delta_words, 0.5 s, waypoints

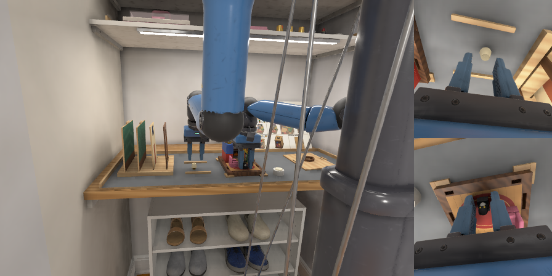R 155 285 803, 0 100 0, -99 0 -14, 27. L -40 263 830, -3 98 17, -99 -1 -14, 36. Base. Camera 328, 1 22 98, 100 -2 0

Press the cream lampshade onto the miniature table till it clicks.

R right 8 up 44 away 1 open 3 L left 4 down 10 away 3 tipnear 1 tipright 1 open 3 B500500500
